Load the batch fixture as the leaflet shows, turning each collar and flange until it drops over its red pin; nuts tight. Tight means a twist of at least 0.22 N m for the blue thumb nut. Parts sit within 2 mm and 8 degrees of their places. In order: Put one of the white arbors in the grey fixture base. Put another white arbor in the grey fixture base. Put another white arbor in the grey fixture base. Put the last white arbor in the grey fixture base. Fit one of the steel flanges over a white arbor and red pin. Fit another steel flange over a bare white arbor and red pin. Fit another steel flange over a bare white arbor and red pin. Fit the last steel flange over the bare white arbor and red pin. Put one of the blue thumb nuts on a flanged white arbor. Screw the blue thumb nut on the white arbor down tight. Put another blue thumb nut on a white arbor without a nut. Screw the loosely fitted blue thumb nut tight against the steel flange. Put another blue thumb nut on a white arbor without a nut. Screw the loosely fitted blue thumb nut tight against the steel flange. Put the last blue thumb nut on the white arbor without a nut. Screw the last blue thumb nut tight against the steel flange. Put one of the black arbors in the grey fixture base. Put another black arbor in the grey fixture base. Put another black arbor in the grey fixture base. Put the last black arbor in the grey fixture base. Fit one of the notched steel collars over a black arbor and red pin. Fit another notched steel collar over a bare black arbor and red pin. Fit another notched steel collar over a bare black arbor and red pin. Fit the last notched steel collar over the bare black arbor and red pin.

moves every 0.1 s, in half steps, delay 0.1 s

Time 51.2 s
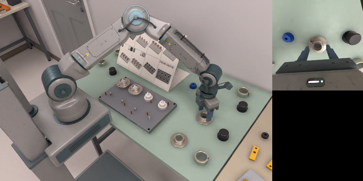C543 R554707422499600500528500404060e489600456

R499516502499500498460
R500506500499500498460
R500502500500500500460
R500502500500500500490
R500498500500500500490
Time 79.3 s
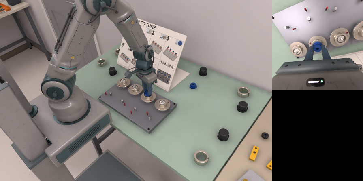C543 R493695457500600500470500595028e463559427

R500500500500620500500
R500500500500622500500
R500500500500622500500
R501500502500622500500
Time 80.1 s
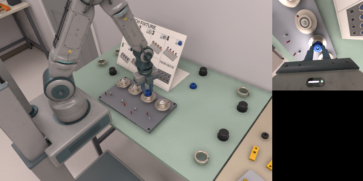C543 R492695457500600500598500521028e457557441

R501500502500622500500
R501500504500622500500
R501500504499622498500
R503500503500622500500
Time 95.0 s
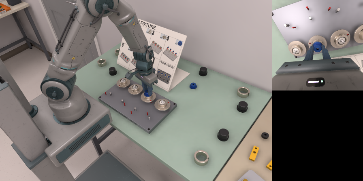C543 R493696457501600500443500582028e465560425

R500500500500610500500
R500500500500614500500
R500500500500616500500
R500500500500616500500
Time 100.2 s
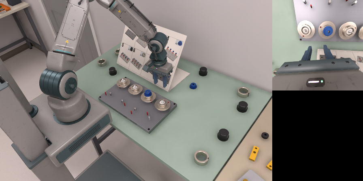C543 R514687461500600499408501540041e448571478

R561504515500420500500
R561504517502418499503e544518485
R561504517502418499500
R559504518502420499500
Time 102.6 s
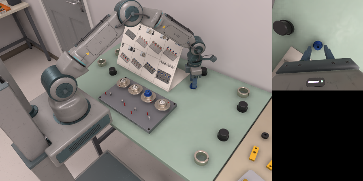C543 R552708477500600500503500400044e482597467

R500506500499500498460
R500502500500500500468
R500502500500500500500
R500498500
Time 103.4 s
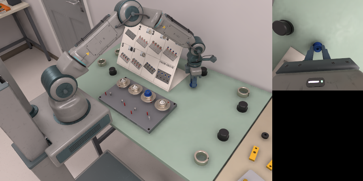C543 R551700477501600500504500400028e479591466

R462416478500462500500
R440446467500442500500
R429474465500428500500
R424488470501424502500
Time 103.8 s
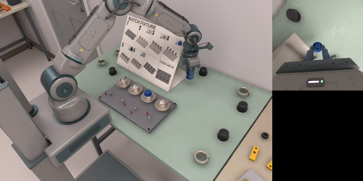C543 R543687472501600501534500406028e471575459

R423496479501424502500
R424496489500424500500
R423496493500424500500
R422498498500422500500
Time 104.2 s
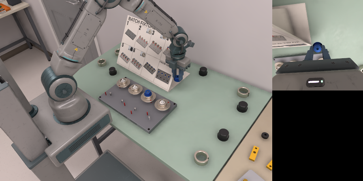C543 R524686469501600501583500444028e464565452

R423498500500422500500
R423496502500424500500
R422496504501424502500
R423498506501424502500
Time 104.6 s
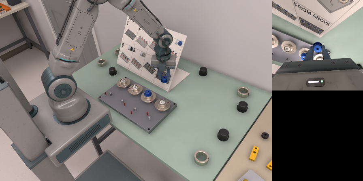C543 R510686469500600501600500490028e457559446

R423498508500424500500
R423496506500424500500
R423496506501424502500
R424498506502424501500
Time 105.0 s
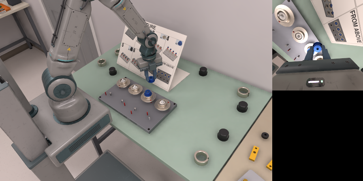C543 R494685471500600501589500545028e451554443

R425500507502426499500
R429506506500432500500
R449520505500450500500
R471532502501470502500
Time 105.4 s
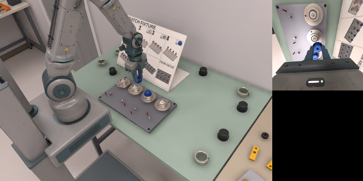C543 R479686473499600501555500583028e448552441

R488526501501486502500
hold
hold
hold
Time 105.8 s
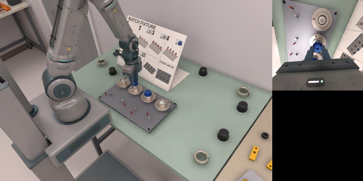C543 R476690473499600501547500588028e450553443

R499502498499502496500
R498506499496502495500
R498510499496500495500
R500514500
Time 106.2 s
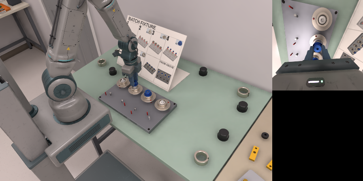C543 R476691473501600499548500588028e449554445

R502516499
R500514500
R500512500
R500510500
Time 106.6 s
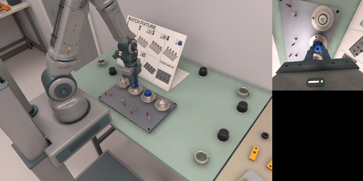C543 R476695473502600499547500588028e451555448

hold
R499504498
hold
hold
R499504498500500500515
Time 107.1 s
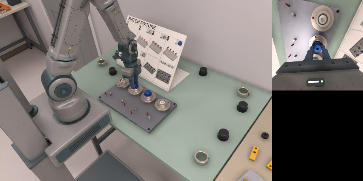C543 R476695473502600499547500588028e451555448

hold
hold
hold
R500498500501490502500
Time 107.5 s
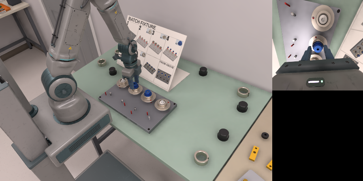C543 R476695473502600499547500588043e451556448

R501494502501472504500
R502492501503444503500e512498476
R502496499502414501500e515500475
R500498500501394502500
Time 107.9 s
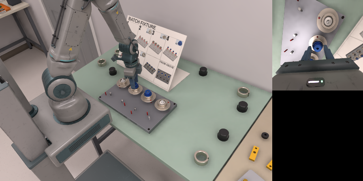C543 R476694473500600500511500599043e454555444

R500500500500386500500
R502500499502386499500
R498500501502388501500
R500500500501402502500
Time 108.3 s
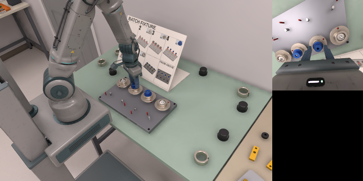C543 R476694473499600500427499569043e459557437

R502500499500426500500e530514462
R500500500502454499500
R500500500502480499500
hold
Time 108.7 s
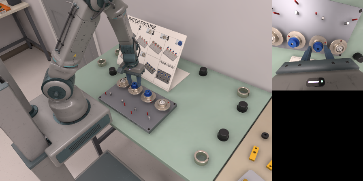C543 R476694473500600500411500545043e463559431

hold
hold
R500500500500500500460
R500500500500500500460
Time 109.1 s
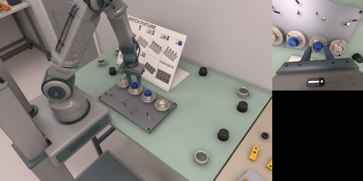C543 R476694473500600500411500545041e463559432

R500500500500500500460
hold
R502500499500528500500
R502500499498576501500
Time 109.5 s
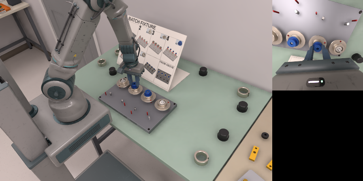C543 R476694473500600501418499557028e463559432

R502500499498610501500
R501500498498622501500
R501500498498624501500
R502500499498624501500
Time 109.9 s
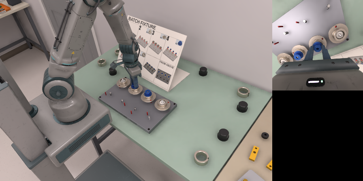C543 R476694473499600501492499600028e458557438

R502500499498624501500
R502500499496624499500
R502500499496624501500
R502500499496624501500
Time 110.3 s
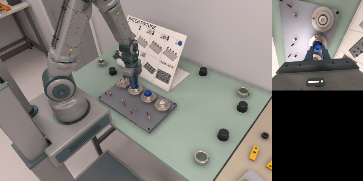C543 R476694473500600501573499568028e453555445

R502500499498622501500
R502500499496622501500
R502500499496624501500
R502500499498624501500
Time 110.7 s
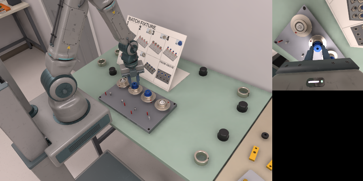C543 R476694473500600500599500486028e448555451

R502500499498624501500
R502500499498624501500
R502500499498622501500
R502500499498622501500
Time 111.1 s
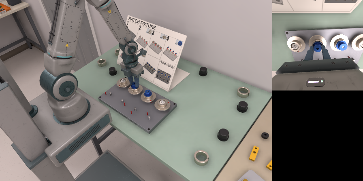C543 R476694473500600500560500420028e444555457

R502500499498624501500
R502500499498624501500
R502500499498624501500
R502500499498624499500e468510541
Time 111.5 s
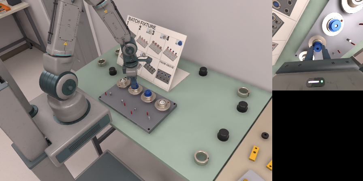C543 R476694473499600501474501403028e439556463

R502500499498624499500
R502500499496622501500
R501500498496622501500
R501500498496624501500
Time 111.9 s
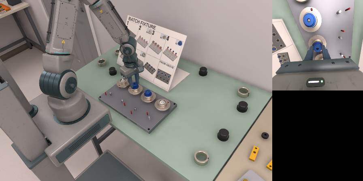C543 R476694473500600501409500460028e433559471

R501500498498624501500
R501500498498624501500
R501500498498622501500e464528548
R501500498498622501500
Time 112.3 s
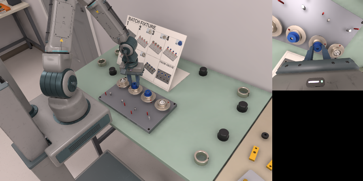C543 R476694473500600501411500546028e427563480

R501500498497624503500
R501500498497624503500
R501500498498596501500
R501500498499550498500
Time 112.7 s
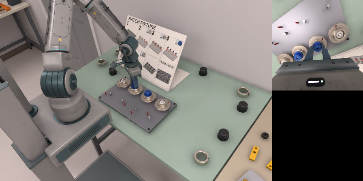C543 R476694473499600501474499597028e421569488

hold
hold
R501500498498498501513
hold
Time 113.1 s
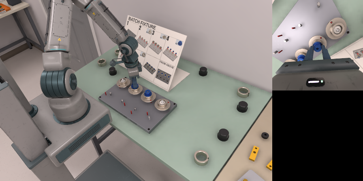C543 R476694473500600501481499598041e421569488

hold
hold
R498500501500492500500
R498500501502450499500
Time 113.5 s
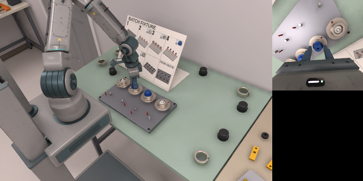C543 R476694473500600500475500597041e421569488

R500500500502404499500
R500500500502382499500
R500500500502378499500
R500498500500376500500
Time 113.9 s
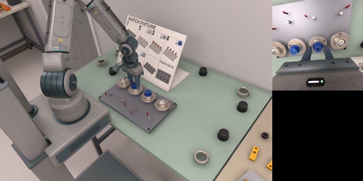C543 R476695473500600500411500545041e426564481

R500498500500376500500
R500500500502376499500
R500500500502376501500
R500500500502378501500e525486465
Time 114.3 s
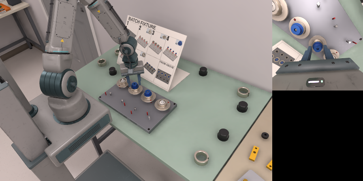C543 R476695473500600500405500468041e433559472

R500500500502378499500
R498500501502376499500
R500498500502376499500
R502500499500378500500
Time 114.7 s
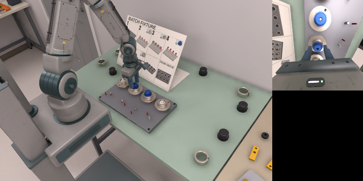C543 R476694473500600501466501406041e438557465

R500500500500378500500
R500500500502378499500
R499500498502378501500
R499500498500376500500
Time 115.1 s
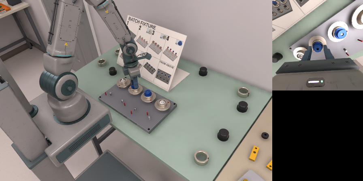C543 R476695473500600501552501414041e443556458

R501500502500376500500
R501500502502378499500
R500500500502378501500
R499500498502378499500
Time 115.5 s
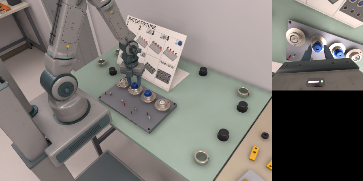C543 R476695473499600501600501499041e448555452

R500500500502378499500
R500500500500378500500
R499500498500378500500
R500500500502378499500
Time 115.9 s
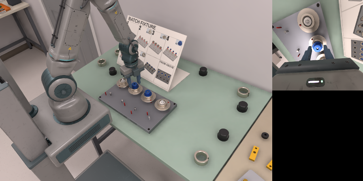C543 R476695473500600500571500570041e453556446

R500500500502378499500e521502473
R500500500502378499500
R500500500500386500460
R500500500500426500500
